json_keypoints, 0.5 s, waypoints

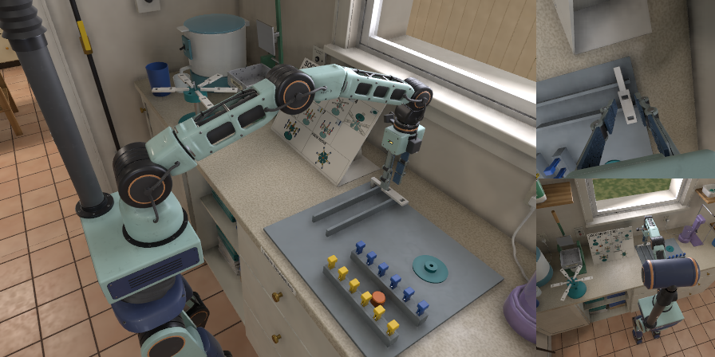R 704 -106 82, 0 0 -100, 100 1 0, 40. Base. Camera -55 -664 793, 39 67 -63, 86 -51 0
{"arm": {"points": [704.3, -106.1, 201.5, 674.4, -106.7, 81.5, 734.4, -106.1, 81.5]}, "base": [0.0, 0.0, 0.000]}

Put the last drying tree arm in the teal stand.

{"arm": {"points": [703.7, -108.9, 171.2, 673.7, -109.2, 51.1, 733.7, -109.2, 51.2]}}
